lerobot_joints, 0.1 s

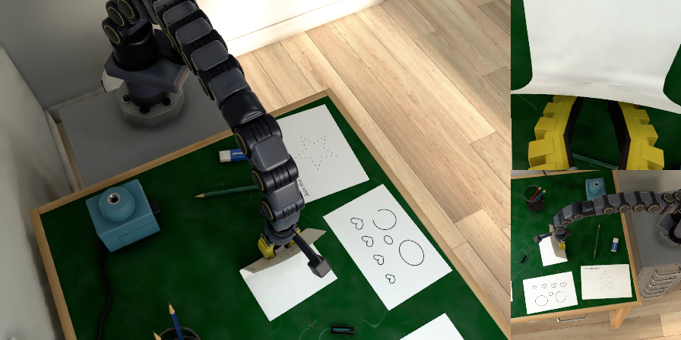R joints -71 22 13 7 -10 28 -3, 343 440 54, 0 1 -100, 77 -63 0, 22. Camera 636 493 843, -47 -16 -87, -31 95 0
{"j1.pos": -70.8, "j2.pos": 22.4, "j3.pos": 13.0, "j4.pos": 6.7, "j5.pos": -9.6, "j6.pos": 28.0, "j7.pos": -3.1, "grip.pos": 25}

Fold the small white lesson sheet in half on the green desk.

{"j1.pos": -70.6, "j2.pos": 23.0, "j3.pos": 13.0, "j4.pos": 6.9, "j5.pos": -8.9, "j6.pos": 27.1, "j7.pos": -3.2, "grip.pos": 23}
